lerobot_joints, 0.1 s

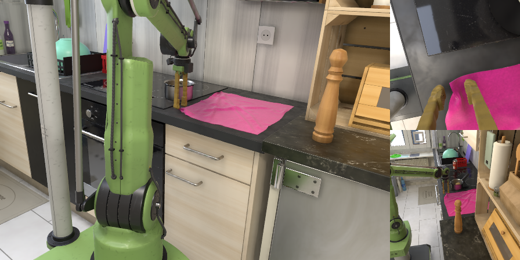R joints -26 5 108 0 89 116, 569 255 932, 0 0 -100, 100 0 0, 32. Torso joints 17. Camera -431 -527 1312, 76 54 -36, 59 -81 5
{"j1.pos": -26.0, "j2.pos": 4.9, "j3.pos": 108.5, "j4.pos": -0.2, "j5.pos": 89.3, "j6.pos": 116.1, "grip.pos": 33, "t1.pos": 17.1}

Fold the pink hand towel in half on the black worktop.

{"j1.pos": -25.4, "j2.pos": 3.3, "j3.pos": 103.2, "j4.pos": -0.2, "j5.pos": 89.4, "j6.pos": 115.5, "grip.pos": 33, "t1.pos": 17.3}
